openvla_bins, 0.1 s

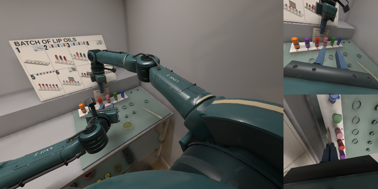R -254 -23 596, -10 83 55, 57 50 -65, 2. L -167 56 464, -16 -33 93, 99 -10 13, 32. Base. Head -37 38. Camera 456, 0 -79 -61

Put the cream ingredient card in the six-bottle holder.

128 128 129 128 128 128 0 128 128 128 128 128 128 74 128 128 128 128 128
